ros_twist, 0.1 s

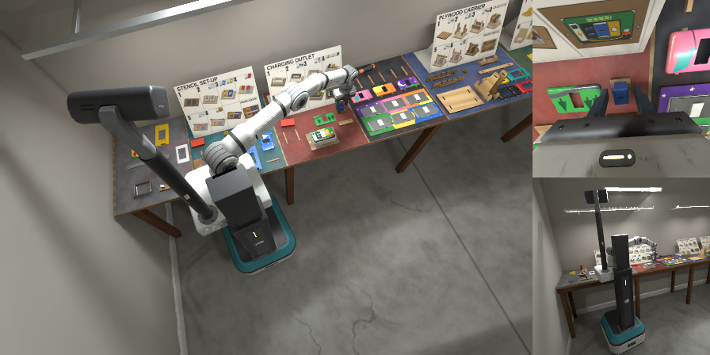R 261 -726 38, 0 -1 -100, -15 -99 1, 46. Base. Camera -535 -37 1226, 43 -10 -90, -40 -91 -9

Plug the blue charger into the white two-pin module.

twist: {linear: {x: -0.001, y: -0.001, z: -0.004}, angular: {x: 0.00, y: 0.00, z: 0.00}}
gripper: {position: 0.046}
cmd_vel: {linear: {x: 0.000, y: 0.000}, angular: {z: 0.00}}
